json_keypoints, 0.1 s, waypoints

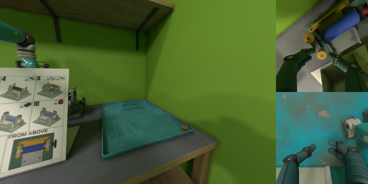R -83 -336 347, 0 0 -100, 34 94 0, 33, tips 0 -26 146, 12 24 147, -12 24 147. L 114 775 972, 0 0 -100, 52 -85 0, 39, tips 0 26 146, 12 -24 146, -12 -36 148. Base. Head 46 11. Camera 170 68 1046, 68 70 -19, 72 -70 0
{"right": {"points": [-83.0, -336.2, 466.8, -91.9, -361.1, 346.8, -73.9, -311.5, 346.8], "thumb": [0.0, -25.5, 145.6], "index": [11.5, 24.3, 146.6], "middle": [-11.5, 24.3, 146.6]}, "left": {"points": [113.6, 775.2, 1092.2, 129.3, 750.1, 972.2, 98.3, 800.5, 972.2], "thumb": [0.0, 26.0, 145.6], "index": [11.5, -24.5, 146.3], "middle": [-11.5, -36.1, 147.6]}, "base": [0.0, 0.0, 0.000], "head": [0.801, 0.192]}

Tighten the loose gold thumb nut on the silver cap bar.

{"right": {"points": [-83.1, -336.0, 466.7, -92.0, -361.4, 346.7, -73.8, -311.4, 346.6], "thumb": [0.0, -25.8, 145.7], "index": [11.5, 24.5, 147.1], "middle": [-11.5, 24.5, 147.1]}, "left": {"points": [113.5, 774.1, 1092.5, 133.5, 754.6, 972.5, 93.9, 794.1, 972.5], "thumb": [0.0, 25.9, 145.7], "index": [11.5, -25.3, 146.6], "middle": [-11.5, -27.1, 146.6]}, "base": [-0.1, -0.1, 0.001], "head": [0.801, 0.176]}
